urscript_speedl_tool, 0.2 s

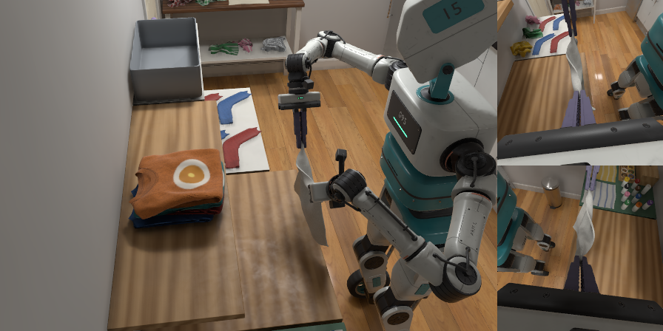R 173 932 1168, 8 86 -50, -99 0 -15, 5. L 210 931 932, -10 76 64, 99 0 16, 4. Base. Camera 2006, 0 66 75, 100 0 0

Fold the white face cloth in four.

speedl(in_tool([-0.007, -0.047, 0.007, -0.04, -0.01, -0.01]), a=5) # right
rq_move(247) # right
speedl(in_tool([-0.011, 0.039, 0.004, 0.01, 0.01, 0.05]), a=5) # left
rq_move(253) # left
set_base([0.000, 0.000, 0.00])
